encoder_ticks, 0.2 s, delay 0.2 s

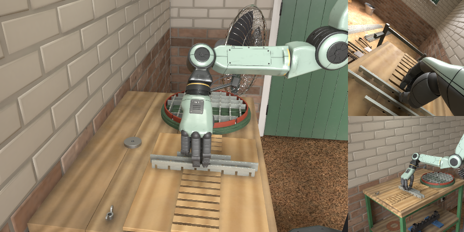R joints 8 17 75 36 -85 -80, 594 56 45, -1 0 -100, 32 95 0, 8, tips 19 42 149, 30 70 150, 8 69 150, -13 49 79. Torso joints 823. Base. Camera 776 733 514, -14 -88 -44, -99 16 -1
2135,2244,2899,2460,1077,1139,8,19,42,149,30,70,150,8,69,150,-13,49,79,823,0,0,2048

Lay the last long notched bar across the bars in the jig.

2135,2240,2902,2460,1079,1139,8,20,42,149,30,69,150,8,69,150,-13,49,79,823,0,0,2048
